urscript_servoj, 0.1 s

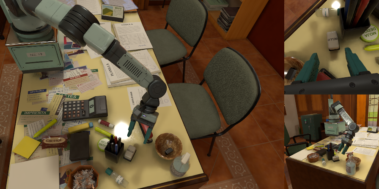R joints 57 77 27 57 109 -64 118, 377 -573 79, -33 -44 -83, -80 60 0, 61. Camera 239 -916 821, 22 58 -78, 97 -24 10
servoj([0.9881, 1.3357, 0.4766, 0.9900, 1.9018, -1.1252, 2.0673])
rq_move(90)

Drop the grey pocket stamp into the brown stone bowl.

servoj([0.9952, 1.3344, 0.4766, 0.9981, 1.9106, -1.1318, 2.0822])
